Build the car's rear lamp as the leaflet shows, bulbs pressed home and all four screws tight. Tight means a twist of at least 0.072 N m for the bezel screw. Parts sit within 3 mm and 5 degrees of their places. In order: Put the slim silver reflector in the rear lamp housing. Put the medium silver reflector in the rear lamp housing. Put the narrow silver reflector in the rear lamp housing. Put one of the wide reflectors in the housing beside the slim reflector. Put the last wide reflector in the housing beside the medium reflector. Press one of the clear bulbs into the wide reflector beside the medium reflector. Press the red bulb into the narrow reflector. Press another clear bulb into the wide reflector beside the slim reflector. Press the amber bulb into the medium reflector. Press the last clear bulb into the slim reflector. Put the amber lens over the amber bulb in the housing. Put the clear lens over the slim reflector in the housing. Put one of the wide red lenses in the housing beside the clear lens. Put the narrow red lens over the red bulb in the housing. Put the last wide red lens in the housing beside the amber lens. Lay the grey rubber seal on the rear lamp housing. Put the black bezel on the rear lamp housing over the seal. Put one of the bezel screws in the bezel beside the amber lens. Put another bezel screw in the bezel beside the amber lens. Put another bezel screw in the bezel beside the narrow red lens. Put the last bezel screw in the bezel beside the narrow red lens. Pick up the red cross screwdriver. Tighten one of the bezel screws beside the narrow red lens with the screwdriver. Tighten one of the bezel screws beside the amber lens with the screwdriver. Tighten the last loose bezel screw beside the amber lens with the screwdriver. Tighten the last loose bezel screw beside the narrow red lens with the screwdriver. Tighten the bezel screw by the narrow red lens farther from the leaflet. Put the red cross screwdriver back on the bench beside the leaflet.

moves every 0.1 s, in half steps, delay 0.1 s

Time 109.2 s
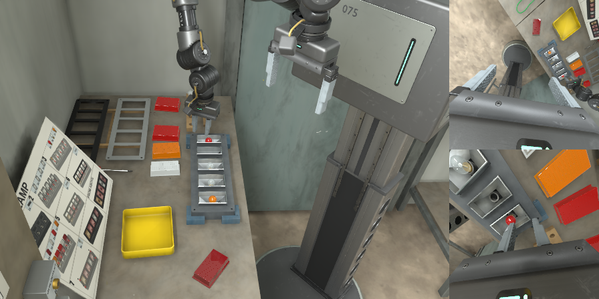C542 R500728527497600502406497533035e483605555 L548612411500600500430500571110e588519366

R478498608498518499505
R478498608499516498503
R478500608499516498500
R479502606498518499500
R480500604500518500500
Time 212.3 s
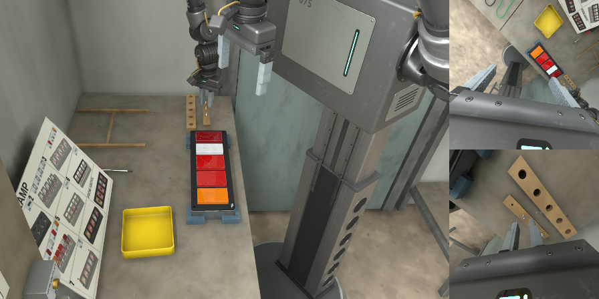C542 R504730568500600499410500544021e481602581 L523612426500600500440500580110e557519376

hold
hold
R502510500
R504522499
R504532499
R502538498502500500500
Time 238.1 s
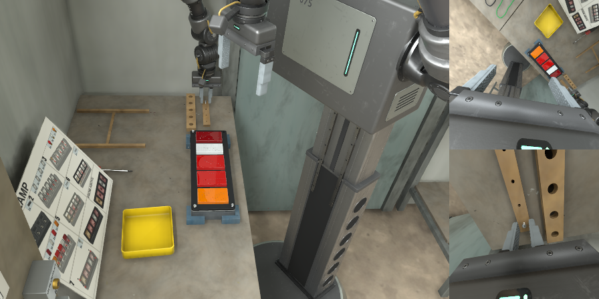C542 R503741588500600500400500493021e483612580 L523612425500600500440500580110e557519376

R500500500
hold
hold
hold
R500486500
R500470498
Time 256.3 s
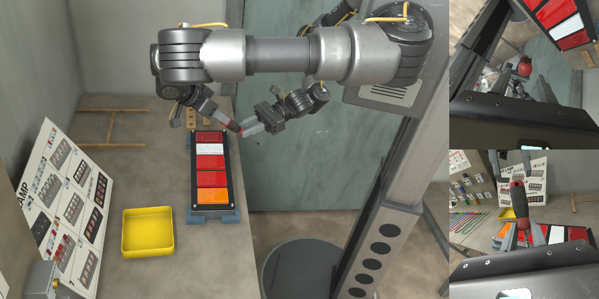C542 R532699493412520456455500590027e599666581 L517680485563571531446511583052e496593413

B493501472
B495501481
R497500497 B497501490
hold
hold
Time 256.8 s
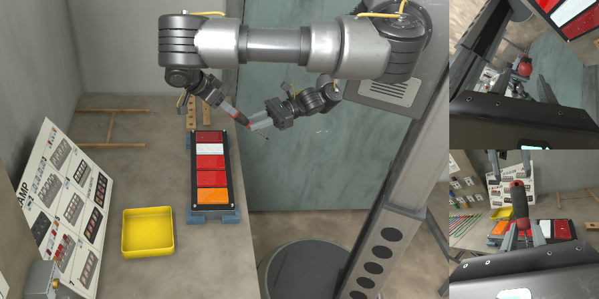C542 R538699500409520465464500593027e613666582 L522680494565571525454511588052e494593424

L498500499
hold
hold
B500500500
E510499
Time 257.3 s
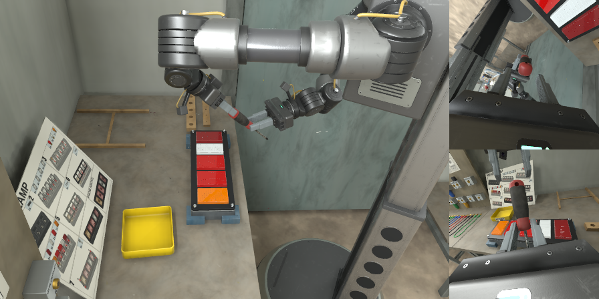C542 R538699500409520465464500593027e613666582 L522680494565571525454511588052e494593424

E534498
E568497
E600496
E621496
E627495
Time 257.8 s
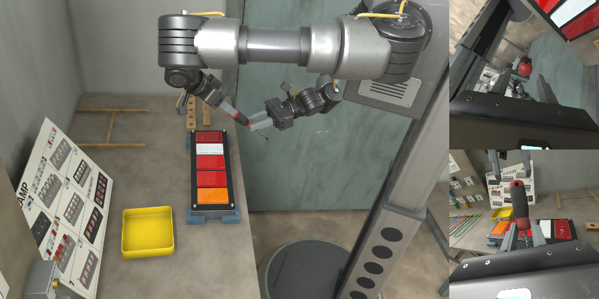C542 R538699500409520465464500593027e613666582 L522680494565571525454511588052e494593424

E618496
E593497
E557498
hold
hold
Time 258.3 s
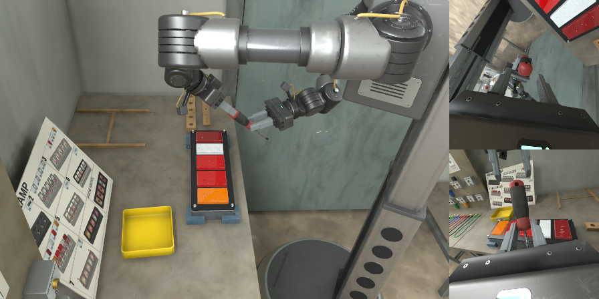C542 R538699500409520465464500593027e613666582 L522680494565571525454511588052e494593424

hold
hold
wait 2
L508512504
L516524507498498498500
L527538510
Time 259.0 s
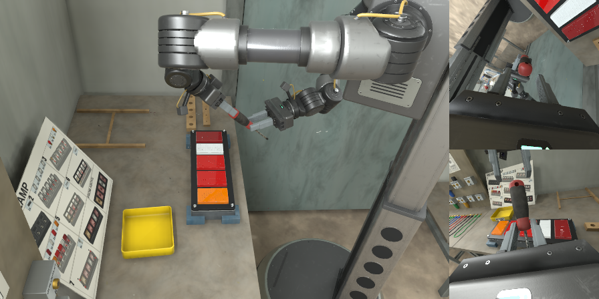C542 R538699500409520465464500593027e613666582 L523681494565571525454511588052e494593424

L535546516498498498500
L539546518
L539542518
L533534514
L527528508
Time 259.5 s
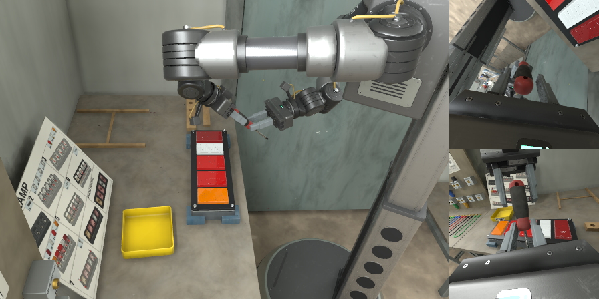C542 R538699500409521465464500593027e613666582 L532692498566571525453513587052e496603429

L516516503
L508508502
L504502502
hold
L500500500
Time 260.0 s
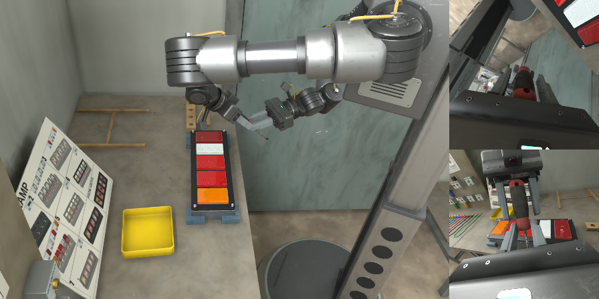C542 R538699500409520465464500593027e613666582 L536696499566571525453513587052e497607430

L500500500500500500460
L500500500500500500460
L502500500500500500460
L500500500500500500460
L500500500500500500468
hold
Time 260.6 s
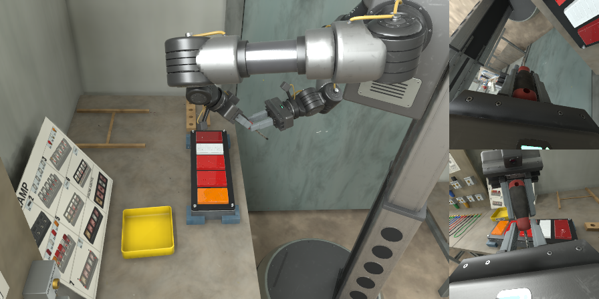C542 R538699500409521465464500593027e613666582 L536696499566571525453513587032e497607430

hold
hold
R500500500500500500514
hold
hold
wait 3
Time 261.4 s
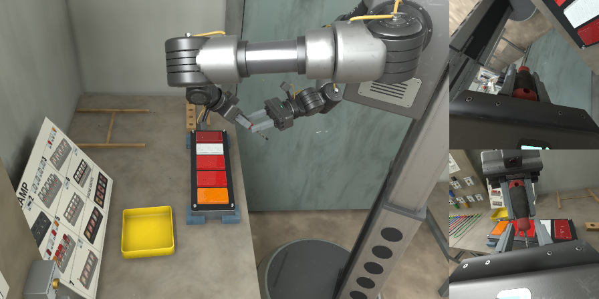C542 R538699500409520465464500593041e612666582 L536696499566571525453513587032e497607430

R506498502
R514496505
R527494510
R539492516
R547488519
R547488519
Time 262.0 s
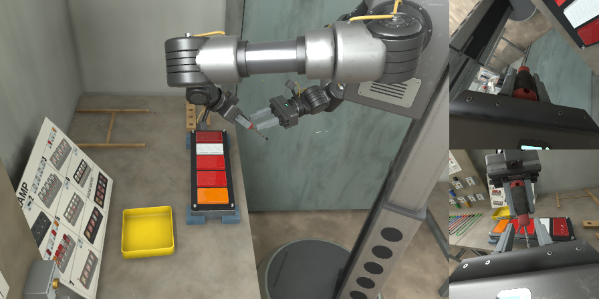C542 R543698502409521465464500593041e617666584 L536696499566571525453513587032e497607430

R541490518 L500498502498500502500
R531494510 L496496508496498506500
R520496507e510498507 L491494517493496510500
R512496503e502498504 L485494525487492515500
R506498504 L482492533483490519500
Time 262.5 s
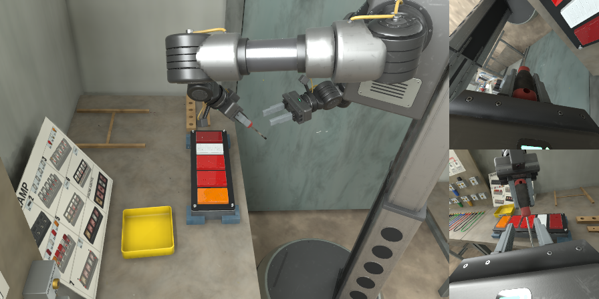C542 R553695506409521465464500593041e624665588 L535696501563574524451513586032e497605432

L480486541482488525500
L479484545480486527500
R502500500 L479486545480486527500
L479486547482486529500
L479484547482484529500
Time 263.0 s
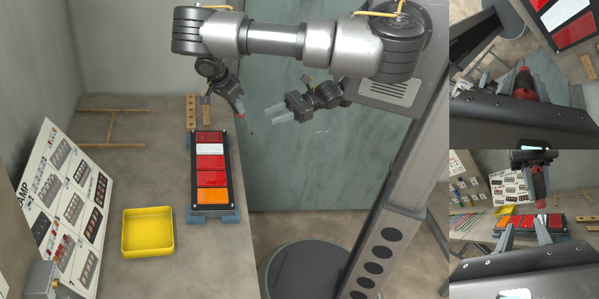C542 R554695506409520465464500593041e624665589 L530693512542589516438515577032e499597447

L477484546484484529500
L477486544484484529500
R500500500 L478486539486486529500
L482486535489488525500
L486490529491490521500
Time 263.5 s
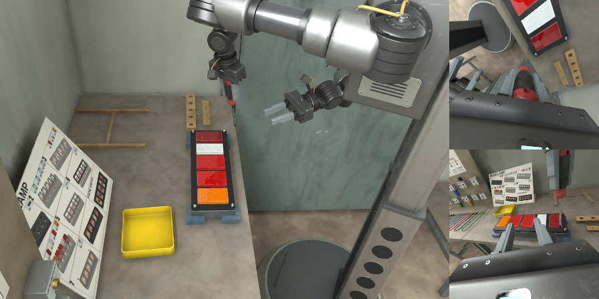C542 R554695506409521465464500593041e624665589 L524689524515599506425508566032e508589467

L487500523493492516500
L491510517495494512500
L495520512496494508500
L496524506
L498518502500500502500
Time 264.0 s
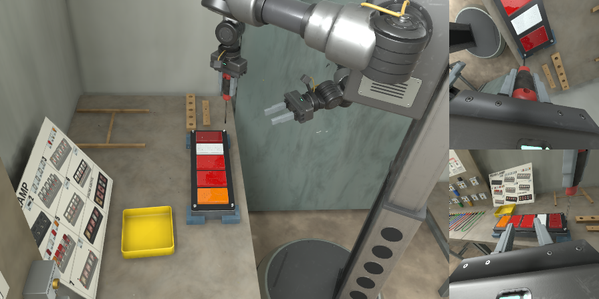C542 R554695506409521465464500593041e624665589 L521690530501600500420501559032e515589477

L500510500500478502500
L502504498500436500500
L502500498500406500500
L500498500500398500500
L500500500500396500500
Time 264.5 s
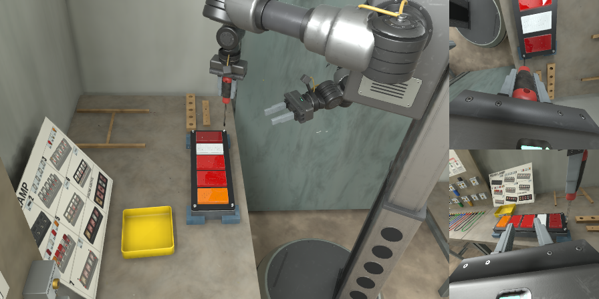C542 R554695506409521465464500593041e624665589 L521693530500600500401500513032e515596476

L500500500500398500500
L500500500500398500500
L500500500500396500500e500516496
L500500500500396500500e500504498
L502498500500394500500e500498502
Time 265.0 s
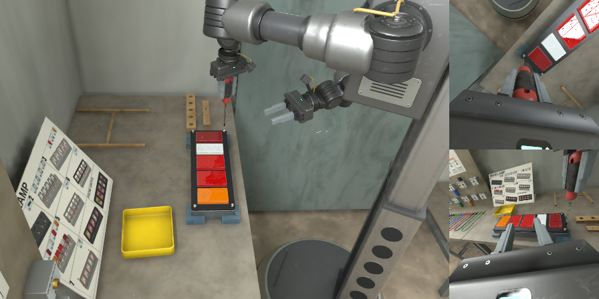C542 R554695506409521465464500593041e624665589 L521693530500600500425500433032e514601475

L502498500500396500500e500500500
L502498500500396500500e500498502
L502500500500398500500
L500500500500398500500e502502504
L500500500500398500500e502496504
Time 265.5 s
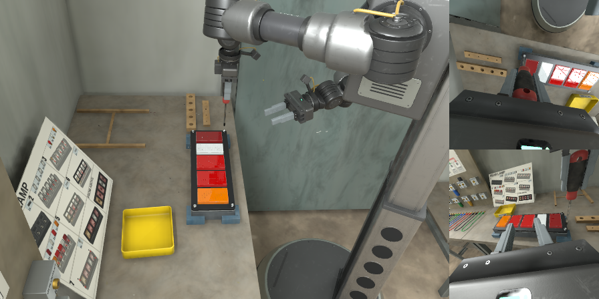C542 R554695506409521465464500593041e624665589 L521693530500600500513500401032e514602474

L500498500500396500500e500496500
L502500498500394498500e498498498
L500498500500396498500e500500500
L498500500500398500500e500498500
L500500500500396500500e500498500
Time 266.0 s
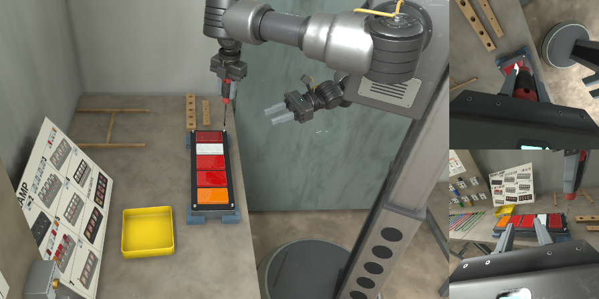C542 R554695506409521465464500593041e624665589 L521693530500600500589500454032e514601475

L500500498500420500500e500496504
L500498500500460500500
hold
hold
L500500498500500500500
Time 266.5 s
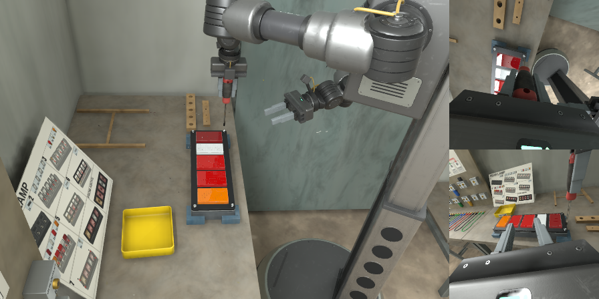C542 R554695506409520465464500593041e624665588 L521693530500600500600500508032e514600475

hold
hold
hold
L502500500500466500500
L500500500500432500500e500504500
L500500500500418500500
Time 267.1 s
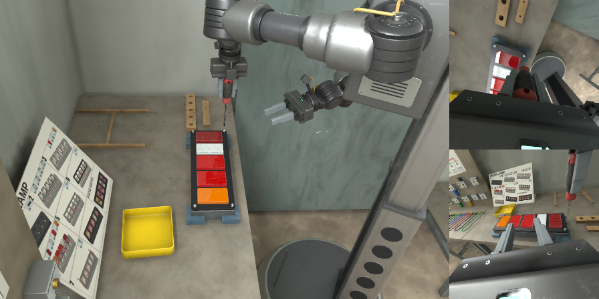C542 R554695506409521465464500593041e624665588 L521693530500600500597500525032e514601475

L500498500500424500500e500506500
L500502500500448500500
L500502500500476500500
L502508500500486500500
L500512498500484500500
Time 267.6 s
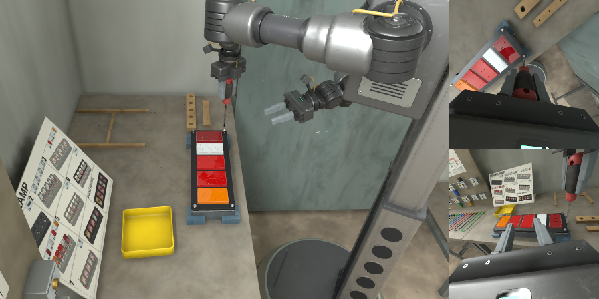C542 R554695506409521465464500593041e624665589 L521693530500600500574500567032e515603474

L500514498500482500500
L498512498500482500500
L498510498500484500500
L500506500500490500500
L500506500500496500500
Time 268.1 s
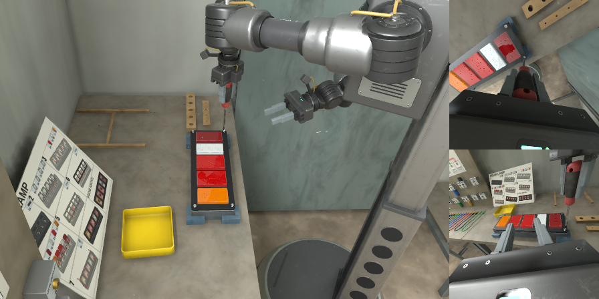C542 R554695506409521465464500593041e624665589 L521697530500600500563500578032e515606474

L500506500500498500500
L500508500
L500508500
L500506500
hold
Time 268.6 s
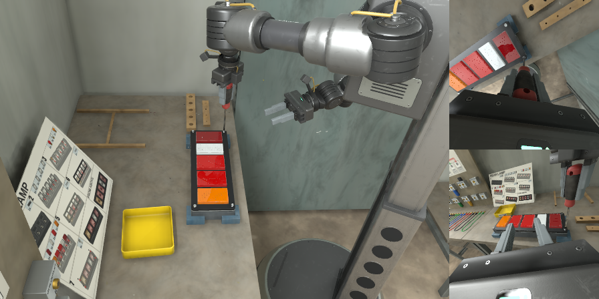C542 R554695506409520465464500593041e624665589 L521698530500600500562500579032e516607474

hold
L498506498500544500500
L498506498500588500500e498478504
L500506498500606500500
L500506500500610502500
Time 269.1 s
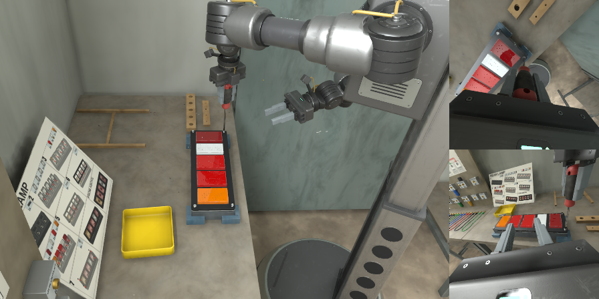C542 R554695506409520465464500593041e624665589 L521698530501600500588499547032e515605475

L500506500500608502500
L500506500500610500500e505472516
L500506500500610500500
L500508500500608502500
L500506500500610502500
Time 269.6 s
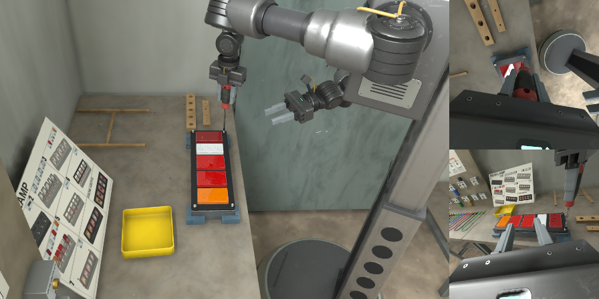C542 R554695506409520465464500593041e624665589 L521698530500600500587500451032e516598478

L500506500500608500500e504494508
L500508500500608500500e502504504
L500508500500608500500e502504498
L500508500500608500500e502506500
L498508500500608500500e500510496
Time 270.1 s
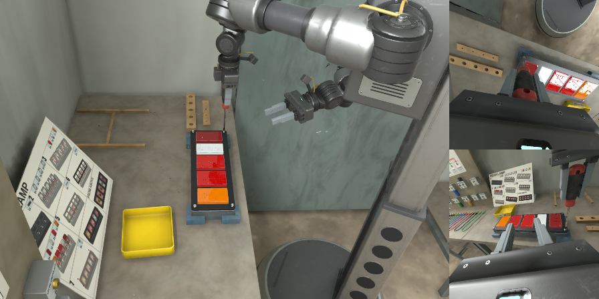C542 R554695506409520465464500593041e624665589 L521698530500600500507500400032e517595479

L498506498500608500500e498508498
L498506498500608500500e500500498
L498506500500610500500e502500500
L498506500500608500500e502504500
L500506500500610500500e502504500
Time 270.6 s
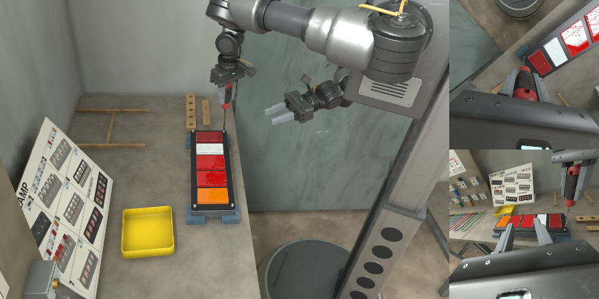C542 R554695506409520465464500593041e624665589 L521698530500600500420500440032e517595479

L500506500500608500500e500506498
L500506498500608500500e498508494
L500506498502608500500e496504496
L500506498500610500500e500502498
L500506500500608500500e502502502
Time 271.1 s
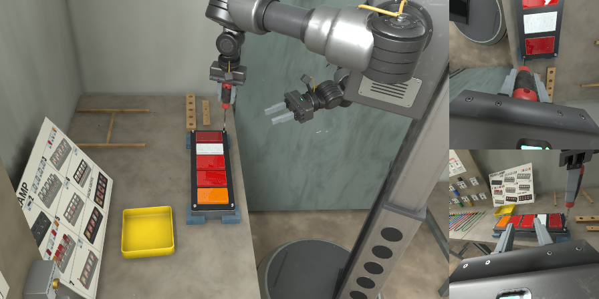C542 R554695506409520465464500593041e624665589 L521698530500600500406500534032e517595479

L500506500500610500500e500506502
L500506500500608500500
L500506500500608500500
L500504500500602500500
L500498500500564500500
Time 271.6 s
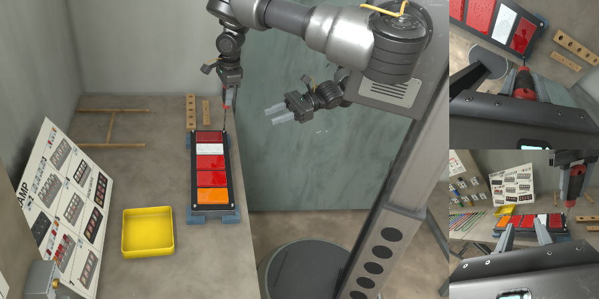C542 R554695506409520465464500593041e624665589 L521698530500600500477500597032e518593480

L502490500500518500500
L500490500500460500500
L500494498500416500500
L500500498500398500500
L498500500500394500500
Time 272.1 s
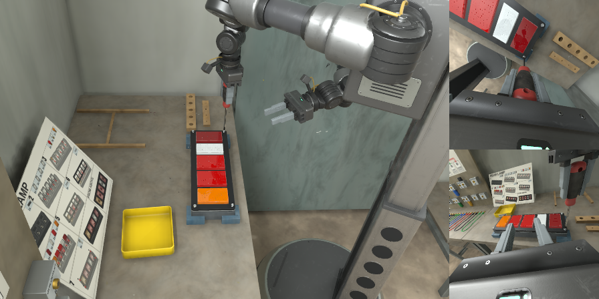C542 R554695506409521465464500593041e624665589 L521697530500600500456500590032e517592479

L500500500500394500500
L500500500500392500500
L500500500500392500500
L500500500500394500500
L500500500500394500500
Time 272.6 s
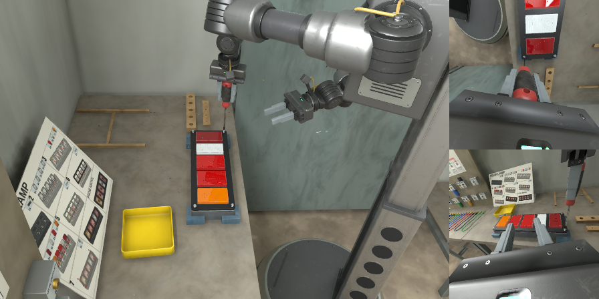C542 R554695506409521465464500593041e624665589 L521697530500600500401500511032e515600476

L500500498500394500500
L500500498500394500500e500518498
L502500500500392500500e500504498
L502498500500392500500e500498504
L500500500500394500500e500502500
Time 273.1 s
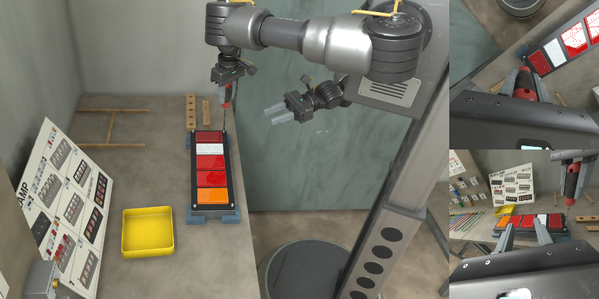C542 R554695506409521465464500593041e624665589 L521697530500600500436500423032e515605474

L500500500500392500500e500496502
L500500500500394500500
L500498500498392500500e502500500
L502500498498392500500e502498502
L502500500500394500500e500500500
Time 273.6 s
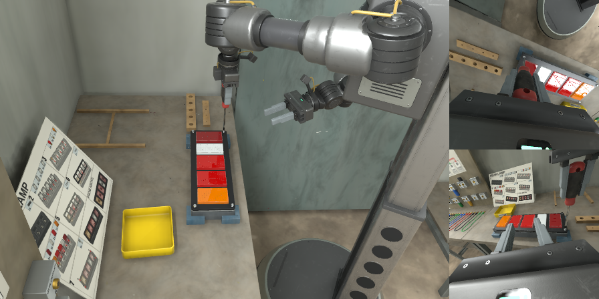C542 R554695506409521465464500593041e624665589 L521697530500600500531500405032e515606474

L502500500500394500500e500500500
L500498500500392500500e500496502
L500498500500392500500e500498500
L500498500500392500500e500500502
L500500498500400500500e500506500
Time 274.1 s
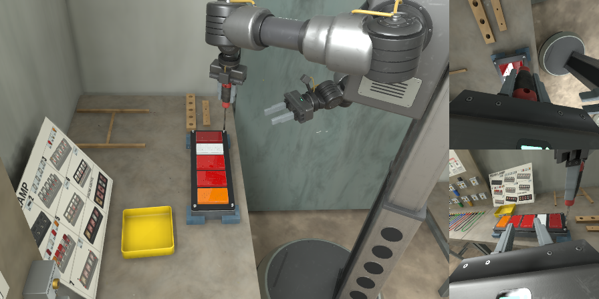C542 R554695506409520465464500593041e624665589 L521697530500600500597500474032e515605475

L500502498500438500500
L500504500500478500500
L500510500
L502512500
L500508500
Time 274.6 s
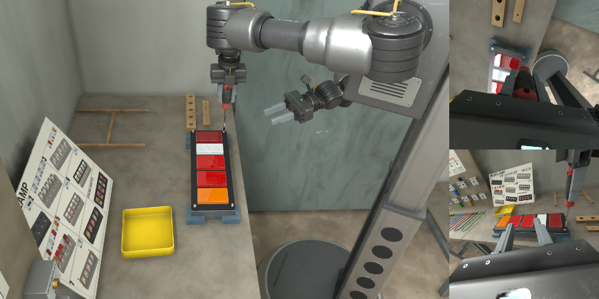C542 R554695506409521465464500593041e624665588 L521698530500600500599500512032e516607475

L500508500
hold
hold
L500508500500544498500
L500508500500588500500
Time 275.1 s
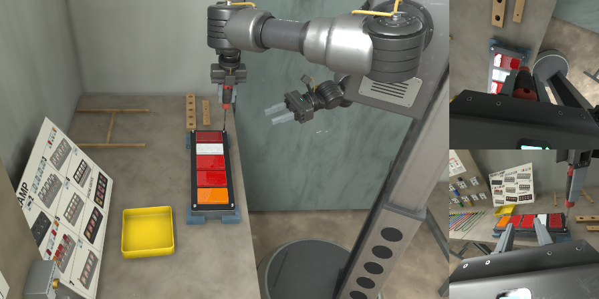C542 R554695506409520465464500593041e624665588 L521698530500600500600500508032e516607475

L500508500500608500500e500474508
L500508500500610500500e500472508
L500508500500608500500e503472510
L498508500500610500500e505474510
L498508500500610500500e507474512
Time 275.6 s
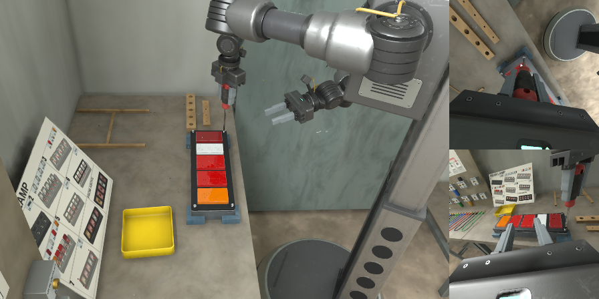C542 R554695506409520465464500593041e624665589 L521698530500600500563500422032e516600477

L500508498500610500500e507476512
L500508500500610500500e506486508
L500508500500608500500e502502502
L498508500500610500500e500510500
L500508500500610500500e502504498
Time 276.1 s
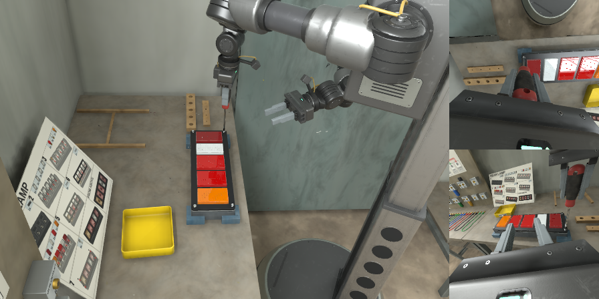C542 R554695506409520465464500593041e624665589 L521698530500600499469499405032e517595479

L500508498502610500500e498502500
L500508498502610500500e496508496
L500508500500608500500e500506496
L498508500500608500500e500506502
L498508500500608498500e500506498
